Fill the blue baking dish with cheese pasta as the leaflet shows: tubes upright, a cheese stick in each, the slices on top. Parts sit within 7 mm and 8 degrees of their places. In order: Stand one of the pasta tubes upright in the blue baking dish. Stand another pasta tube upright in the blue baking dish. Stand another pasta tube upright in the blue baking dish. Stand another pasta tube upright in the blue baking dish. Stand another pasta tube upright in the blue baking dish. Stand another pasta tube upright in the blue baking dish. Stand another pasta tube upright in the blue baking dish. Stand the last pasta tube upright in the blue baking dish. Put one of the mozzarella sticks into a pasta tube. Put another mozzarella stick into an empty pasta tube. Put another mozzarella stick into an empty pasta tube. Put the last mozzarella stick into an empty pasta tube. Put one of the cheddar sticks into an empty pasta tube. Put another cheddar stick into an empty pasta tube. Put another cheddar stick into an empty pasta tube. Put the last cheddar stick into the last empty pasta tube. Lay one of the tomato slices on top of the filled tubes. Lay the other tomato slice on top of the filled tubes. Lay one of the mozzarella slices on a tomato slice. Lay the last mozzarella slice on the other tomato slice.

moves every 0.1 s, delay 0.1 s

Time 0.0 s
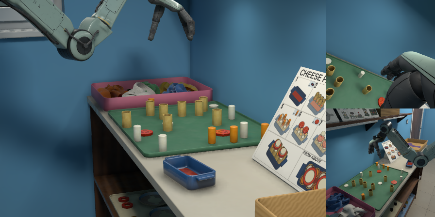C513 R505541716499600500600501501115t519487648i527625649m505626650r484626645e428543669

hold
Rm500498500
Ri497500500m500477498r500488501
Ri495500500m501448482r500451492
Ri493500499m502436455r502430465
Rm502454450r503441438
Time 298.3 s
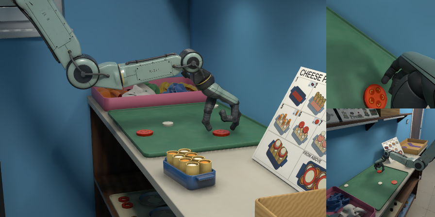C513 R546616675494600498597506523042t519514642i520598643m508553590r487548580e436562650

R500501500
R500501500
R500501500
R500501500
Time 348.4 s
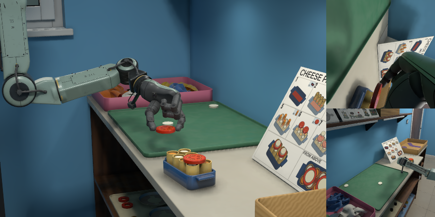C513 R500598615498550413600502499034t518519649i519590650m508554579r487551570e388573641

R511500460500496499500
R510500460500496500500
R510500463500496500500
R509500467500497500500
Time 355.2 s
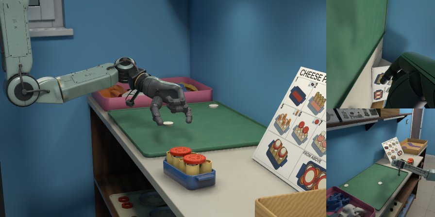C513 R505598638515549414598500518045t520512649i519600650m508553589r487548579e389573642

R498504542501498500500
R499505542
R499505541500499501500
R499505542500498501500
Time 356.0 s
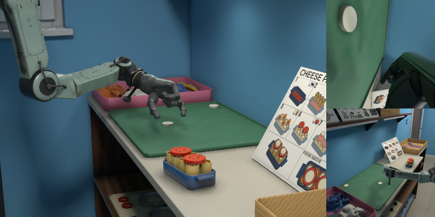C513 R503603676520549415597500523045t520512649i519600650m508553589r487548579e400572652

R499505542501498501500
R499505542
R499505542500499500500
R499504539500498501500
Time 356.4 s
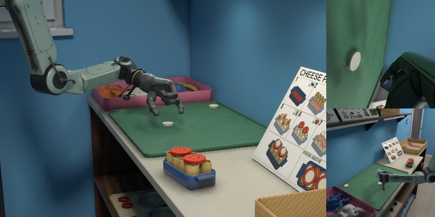C513 R501605695521549416597500524045t520512649i519600650m508553589r487548579e407569663

R500504535501498501500
R499507526
R499510517
R499513509
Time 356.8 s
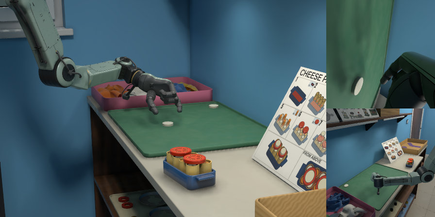C513 R501608709523549416596500526045t520512649i519600650m508553589r487548579e411566674

R500514504
R500512500
R500508500
R500505500
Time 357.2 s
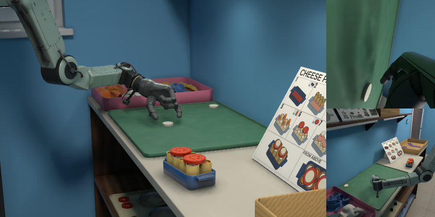C513 R501613710523550416596501526045t520512649i519600650m508553589r487548579e412564677

hold
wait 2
R501501499t500504500i500497500
R501503499t500505500i500495500
R501505499t500505500i500495500
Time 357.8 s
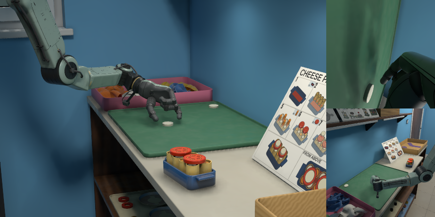C513 R501614710523550416596501526044t520513649i519599650m508553589r487548579e413564677

R501505499t500504500i500495500
R501505499t500501500i500498500
R500505500t500505500i501494500m500500498r500500498
R500504501t500502500i500499500m500500501r500500501
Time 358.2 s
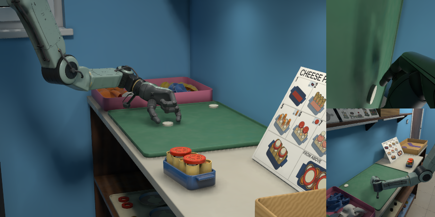C513 R501617710523550416596501526036t520518649i519594650m508553589r487548579e413564677

R500503501t500502500i500497500m500500501r499500500
Ri500501500r500500501
R500501500i500501500
R500502500
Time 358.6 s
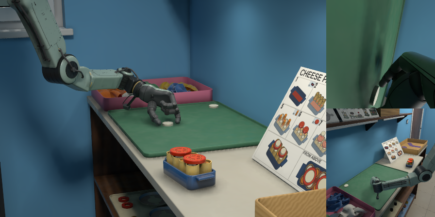C513 R501618710523550416596501526032t520520649i520591650m508553590r486548579e413564678

hold
hold
R500501500
hold
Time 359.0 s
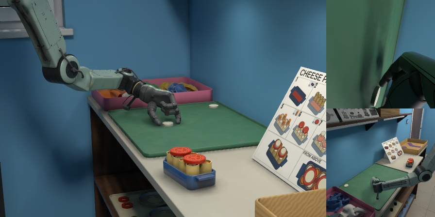C513 R501618710523550416596500526033t520521649i520592650m508553590r487548579e413564678

R500501499t500499500
R500502499
R500500500
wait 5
Rt500501500i499499500
R500501499t500505500i500496500
R500502499500500499500i500495500
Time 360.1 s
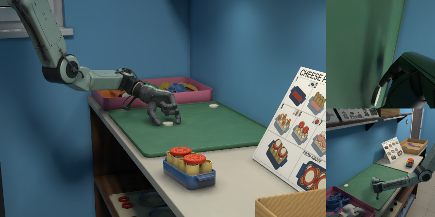C513 R501619710523550416596500526033t519520649i519592650m508553590r487548579e413564678

R500502500500500498500t501505500i501495500
R499502500t501504500i500494500
Rt502504500i501494500
R500502500501500500500t502505500i501494500
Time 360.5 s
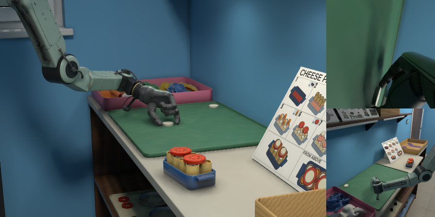C513 R501619710524550416596499526027t517525649i519588650m508553590r487548579e413564678

Rt502505500i501493500
R500503499t502505500i501493500
Rt502505500i501492500
R499503499t502505500i501491499
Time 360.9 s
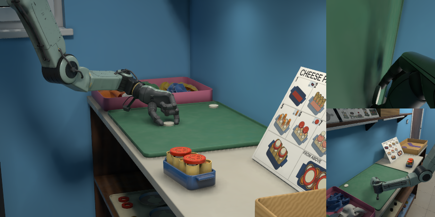C513 R501619710524550417596498527022t517528649i519585651m508553590r487548579e413564678

Rt502502500i501494499
Rt502505499i501490498m500500498r500500499
R500502499t502506499i501489498m500499496r500500496
Rt503507499i502488498
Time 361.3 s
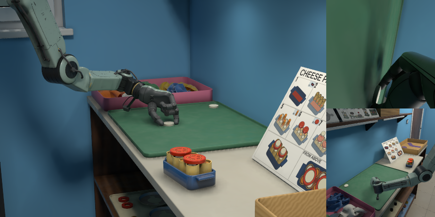C513 R501619710524550417596498527020t518529649i519584651m508553589r487548579e413564678

Rt502507499m500500496r500500496
Rm500500496r500500497
Rm500500496r500500497
R499503499m500500496r500501497
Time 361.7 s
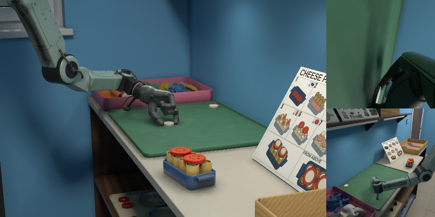C513 R501619710524550417596498527019t518529649i520583651m508552583r487548574e413564678

R500500500500500500500
R500500500500500501500
R500499499499500503500i501491498m500501499r499501498
R499497499
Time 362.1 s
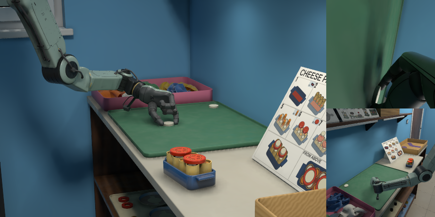C513 R501619710524550417596499527019t518529649i520583651m508552580r487549571e413564678

R499496499t501506499i501493499r500501500
R500495500t500506499m500500501
R501494500m500500502r500500502
Rr500499502
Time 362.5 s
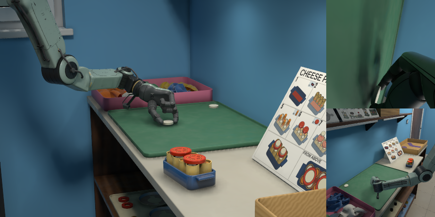C513 R501617710523550416596500527020t519529649i520582651m508553580r487551571e413564677

R500499500
hold
hold
R501497496
R501493490
